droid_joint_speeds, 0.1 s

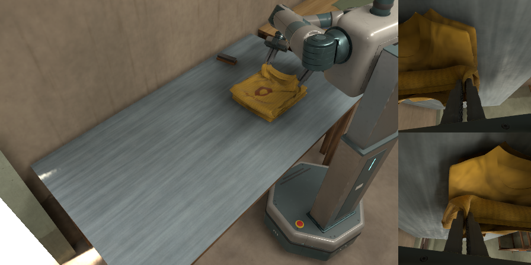R joints 60 25 -81 82 -69 60 -68, 550 54 96, -31 70 -64, -93 -35 7, 7. L joints 81 -19 -124 90 105 -104 34, 342 -3 96, -11 76 -64, -98 -19 -7, 7. Torso joints 804. Base. Camera -602 1087 1185, 61 -32 -73, -49 -87 -3

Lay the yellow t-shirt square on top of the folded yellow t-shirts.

[0.00, 0.00, -0.01, 0.01, -0.01, -0.01, 0.02, 0.96, 0.00, 0.01, 0.00, 0.03, 0.00, 0.01, 0.02, 0.96, 0.000, 0.002, -0.006, 0.00]
